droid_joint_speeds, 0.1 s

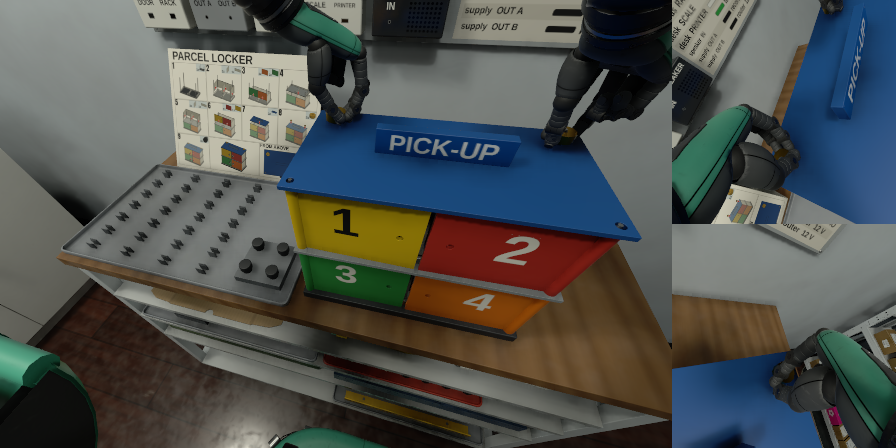R joints 142 36 -117 107 88 -90 104, 514 -147 289, 0 2 -100, 75 -66 -1, 9, tips 13 40 124, 23 44 123, 6 82 125, -10 40 66, -22 39 59. L joints 133 54 -109 105 110 -57 2, 515 133 286, 0 1 -100, -69 72 0, 3, tips 27 -46 120, 23 -61 123, 5 -67 124, -9 -41 57, -22 -41 51. Torso joints 230. Base. Head 15 40. Camera 142 27 479, 64 20 -74, 26 -96 -3

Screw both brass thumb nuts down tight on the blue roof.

[-0.22, -0.66, -0.06, -0.89, 0.66, -0.83, 1.36, 1.00, 0.010, 0.073, -0.046, -0.008, -0.031, -0.020, -0.001, -0.037, -0.014, 0.000, 0.000, 0.000, 0.000, 0.000, 0.000, -0.55, -0.33, 0.47, -0.90, 1.07, -0.85, -2.40, 1.00, 0.037, -0.022, -0.004, -0.002, 0.015, -0.001, 0.000, 0.000, 0.000, 0.000, 0.000, 0.000, 0.000, 0.000, 0.000, -0.002, 0.000, 0.000, 0.00, 0.00, 0.00]
